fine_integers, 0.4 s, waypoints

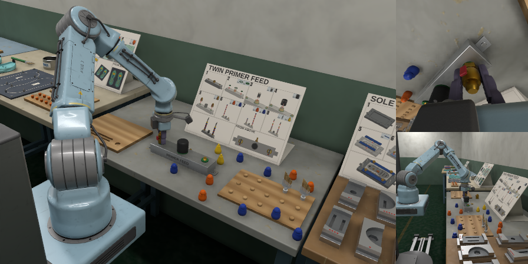R 495 81 55, 0 0 -100, 59 81 0, 28. Base. Camera -342 -562 662, 76 45 -47, 54 -84 7
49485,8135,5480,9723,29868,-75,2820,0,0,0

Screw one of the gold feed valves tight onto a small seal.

49507,8124,5480,9857,29820,-80,4032,0,-7,-3
